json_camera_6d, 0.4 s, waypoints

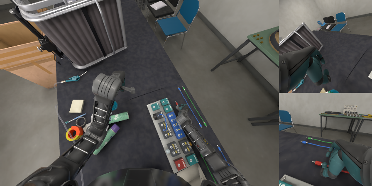R 376 118 880, -16 -13 98, 95 -30 12, 12, tips 17 28 107, 17 66 108, 6 43 74, -10 40 67. L -91 -46 528, 0 36 93, 0 93 -36, 11, tips 18 -28 106, 18 -65 107, 6 -43 75, -10 -41 66. Base. Head 0 69. Camera 895, 0 -36 -93
{"right": {"position": [0.376, 0.118, 0.880], "rotation": [-0.274, -0.947, -0.170, 0.948, -0.295, 0.118], "gripper": 0.012, "thumb": [0.017, 0.028, 0.107], "index": [0.017, 0.066, 0.108], "middle": [0.006, 0.043, 0.074], "ring": [-0.010, 0.040, 0.067]}, "left": {"position": [-0.091, -0.046, 0.528], "rotation": [1.000, 0.001, 0.000, -0.001, 0.932, -0.363], "gripper": 0.011, "thumb": [0.018, -0.028, 0.106], "index": [0.018, -0.065, 0.107], "middle": [0.006, -0.043, 0.075], "ring": [-0.010, -0.041, 0.066]}, "base": [0.000, 0.000, 0.000], "head": [0.000, 1.200]}

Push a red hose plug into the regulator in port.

{"right": {"position": [0.365, 0.105, 0.920], "rotation": [-0.292, -0.941, -0.169, 0.942, -0.313, 0.117], "gripper": 0.012, "thumb": [0.017, 0.028, 0.107], "index": [0.017, 0.066, 0.108], "middle": [0.006, 0.043, 0.074], "ring": [-0.010, 0.040, 0.067]}, "left": {"position": [-0.091, -0.046, 0.528], "rotation": [1.000, 0.001, 0.000, -0.001, 0.932, -0.363], "gripper": 0.011, "thumb": [0.017, -0.028, 0.106], "index": [0.018, -0.065, 0.107], "middle": [0.006, -0.043, 0.075], "ring": [-0.010, -0.041, 0.066]}, "base": [0.000, 0.000, 0.000], "head": [0.000, 1.200]}
